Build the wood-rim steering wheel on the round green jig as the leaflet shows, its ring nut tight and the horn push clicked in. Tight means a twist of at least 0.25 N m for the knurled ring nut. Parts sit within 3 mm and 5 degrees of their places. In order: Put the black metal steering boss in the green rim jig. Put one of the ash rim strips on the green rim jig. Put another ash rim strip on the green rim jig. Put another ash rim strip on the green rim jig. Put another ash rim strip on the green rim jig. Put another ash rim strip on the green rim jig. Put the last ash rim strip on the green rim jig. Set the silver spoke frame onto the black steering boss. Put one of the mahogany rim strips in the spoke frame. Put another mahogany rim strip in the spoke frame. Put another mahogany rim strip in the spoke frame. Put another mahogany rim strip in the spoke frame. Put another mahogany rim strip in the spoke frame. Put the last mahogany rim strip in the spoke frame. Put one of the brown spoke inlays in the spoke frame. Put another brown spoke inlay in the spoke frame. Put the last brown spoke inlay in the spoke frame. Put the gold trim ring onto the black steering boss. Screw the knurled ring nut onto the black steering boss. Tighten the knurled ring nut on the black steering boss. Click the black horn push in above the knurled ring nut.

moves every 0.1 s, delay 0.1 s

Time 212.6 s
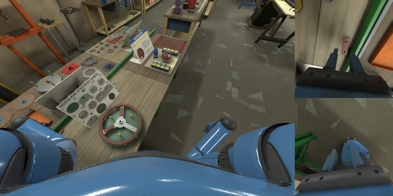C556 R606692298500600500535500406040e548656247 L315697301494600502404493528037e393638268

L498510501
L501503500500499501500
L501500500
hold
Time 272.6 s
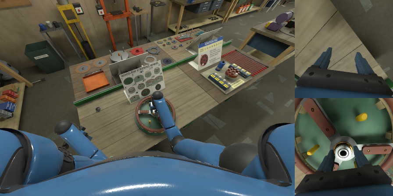C556 R513699348500600500406500467057e540652274 L385691293500600500407500538071e445656245

R501500500500446500500
R500500500500447500500
R499499500500447500500
R499499499500459500500
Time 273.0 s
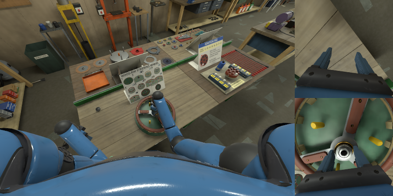C556 R513699348500600500461500408057e541652274 L385691293500600500407500538071e445656245

R500500500500481500500
hold
hold
R500499500500500500460
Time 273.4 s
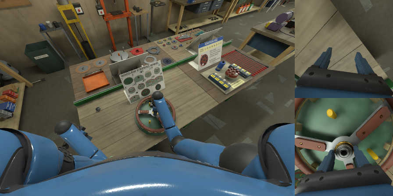C556 R513699348500600500487500401057e541652274 L385691293500600500407500538071e445656245

R500499500500500500460
R500500500500500500460
R500500499
hold
R500500500500500500460
